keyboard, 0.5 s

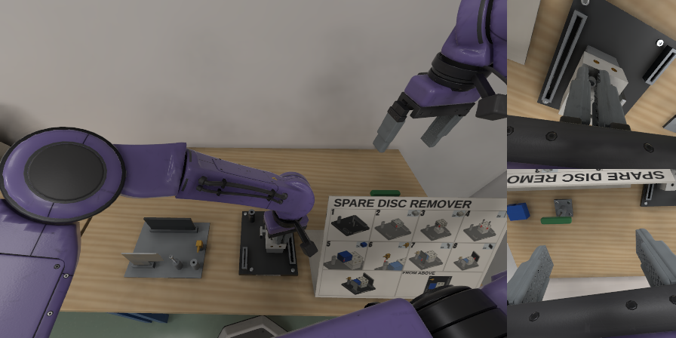R 297 276 310, 0 100 0, -99 0 -14, 94. L 75 561 236, -1 100 0, -97 -1 -25, 10. Base. Camera 659, 0 76 65, 100 0 0

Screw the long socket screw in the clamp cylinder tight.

L> e22 x3
